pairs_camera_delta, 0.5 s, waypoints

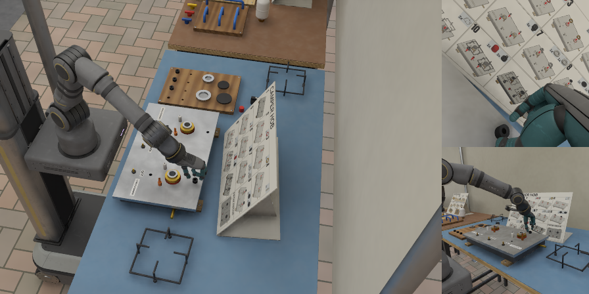R -81 93 1451, -2 66 76, 99 14 -9, 16, tips 13 20 104, 13 59 105, 5 38 59. Base. Camera 1229, 3 -65 -76

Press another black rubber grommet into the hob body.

position x=-17 y=-84 z=+5 rotation rx=+0.0 ry=-3.6 rz=-3.4 grip=+1 thumb thumb_x=+0 thumb_y=+0 thumb_z=+0 index index_x=-1 index_y=+0 index_z=+0 middle middle_x=+0 middle_y=+0 middle_z=+2 | base forward=+0 left=+0 turn_left=+0.0
